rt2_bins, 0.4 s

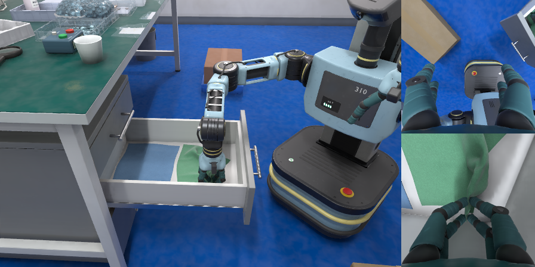R 556 -182 362, 0 0 -100, -80 60 0, 0, tips 18 -5 132, 19 10 132, -19 6 132, -19 -11 132. L 386 182 699, 0 0 -100, 0 -100 0, 112, tips 19 66 131, 19 -66 131, -19 -66 131, -19 66 131. Camera 1017 280 1059, -53 -59 -60, -74 67 0

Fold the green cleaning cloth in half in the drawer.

0 149 107 115 128 128 132 255 128 128 128 128 128 128 128 128 128 128 128 128 128 128 128 128 128 128 0 128 128 128 128 128 128 128 128 128 128 128 128
